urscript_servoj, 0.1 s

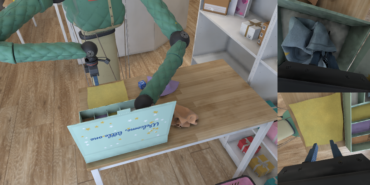R joints 76 56 -102 136 -114 80 3, 496 -189 159, 0 0 -100, 99 -16 0, 40. L joints 60 13 -76 70 60 -86 135, 867 -58 39, 0 0 -100, 99 -15 0, 24. Torso joints 836. Base. Camera 1492 -335 962, -67 28 -68, 42 91 -4
servoj([1.3246, 0.9687, -1.7831, 2.3726, -1.9812, 1.3921, 0.0448]) # right
rq_move(161) # right
servoj([1.0542, 0.2246, -1.3253, 1.2135, 1.0531, -1.4964, 2.3608]) # left
rq_move(199) # left
set_torso([0.836])
set_base([0.000, 0.000, 0.0000])

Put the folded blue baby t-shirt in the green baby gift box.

servoj([1.0581, 0.2254, -1.3217, 1.2139, 1.0419, -1.4840, 2.3596]) # left
set_base([0.000, 0.000, 0.0003])
